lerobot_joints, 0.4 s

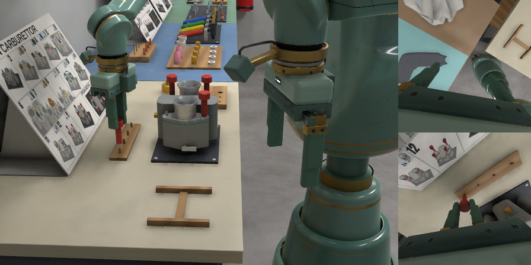R joints 96 13 -115 72 -103 80 -108, 532 -77 87, -1 0 -100, -62 -78 0, 23. L joints 12 102 -10 122 128 -97 60, 335 430 222, 0 0 -100, 0 -100 0, 110. Torso joints 380. Base. Camera 590 1008 529, -20 -89 -40, -98 22 -1
{"right_j1.pos": 96.1, "right_j2.pos": 12.8, "right_j3.pos": -114.7, "right_j4.pos": 71.7, "right_j5.pos": -103.3, "right_j6.pos": 79.6, "right_j7.pos": -107.5, "right_grip.pos": 21, "left_j1.pos": 11.9, "left_j2.pos": 101.5, "left_j3.pos": -10.2, "left_j4.pos": 122.5, "left_j5.pos": 127.7, "left_j6.pos": -97.4, "left_j7.pos": 59.8, "left_grip.pos": 100, "t1.pos": 380.0, "forward.pos": 0.0, "left.pos": 0.0, "turn_left.pos": 0.0}

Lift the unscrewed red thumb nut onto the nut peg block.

{"right_j1.pos": 94.2, "right_j2.pos": 12.2, "right_j3.pos": -115.0, "right_j4.pos": 70.3, "right_j5.pos": -103.8, "right_j6.pos": 78.1, "right_j7.pos": -107.3, "right_grip.pos": 15, "left_j1.pos": 12.0, "left_j2.pos": 101.5, "left_j3.pos": -10.3, "left_j4.pos": 122.5, "left_j5.pos": 127.7, "left_j6.pos": -97.4, "left_j7.pos": 59.7, "left_grip.pos": 100, "t1.pos": 380.0, "forward.pos": 0.0, "left.pos": 0.0, "turn_left.pos": 0.0}
